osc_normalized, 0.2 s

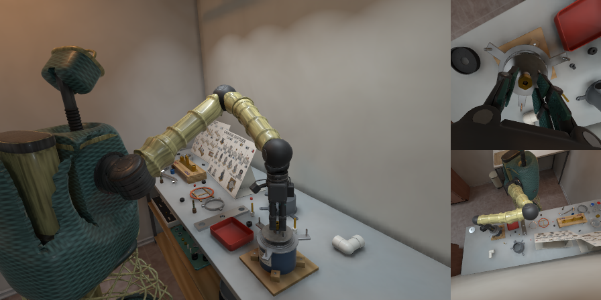R 218 -689 174, 0 0 -100, 95 32 0, 38. Base. Camera -473 -921 667, 82 48 -32, 49 -87 -7

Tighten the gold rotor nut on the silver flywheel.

[0.001, 0.002, -0.001, 0.000, 0.000, 0.000, 0.34, 0.000, 0.000, 0.000]
